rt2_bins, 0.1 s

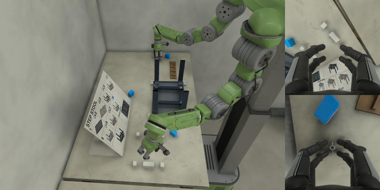R 464 -549 869, 0 0 -100, -23 97 0, 22, tips 18 -19 146, 18 19 147, -18 19 146, -18 -19 147. L 468 402 1003, 13 -11 -99, 67 74 0, 37, tips 18 26 146, 18 -27 146, -18 -26 146, -18 27 146. Base. Camera 425 891 1874, 9 -70 -71, -100 -9 -4

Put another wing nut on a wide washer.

0 128 128 128 128 128 128 225 128 132 128 128 124 128 128 124 128 128 132 128 128 128 128 128 128 128 180 128 128 128 128 128 128 128 128 128 128 128 128 128 128 128
